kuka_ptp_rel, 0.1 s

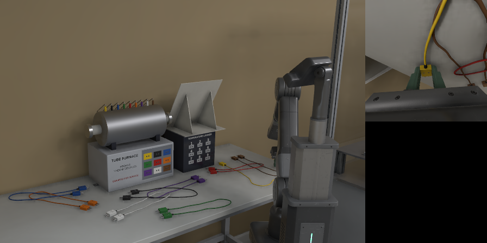R joints 6 36 94 10 21 -17, 615 -105 20, 50 2 -87, -4 100 -1, 24. Torso joints 330. Base. Camera -1393 466 781, 97 -3 -25, -2 -100 1

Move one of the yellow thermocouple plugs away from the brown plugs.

PTP_REL {A1 -0.04, A2 -0.01, A3 0.06, A4 -0.03, A5 -0.05, A6 0.06}
GRIP(0.2)
